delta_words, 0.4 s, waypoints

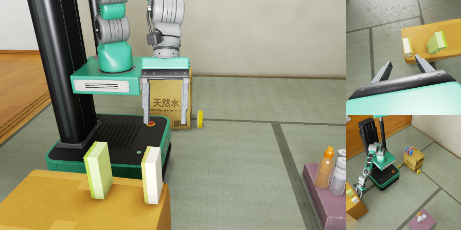R -27 329 613, -4 87 -48, -100 0 8, 77. Camera 995, -1 46 89, 100 3 0

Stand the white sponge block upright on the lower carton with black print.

R left 26 down 5 near 27 tipnear 1 cw 2 close 5
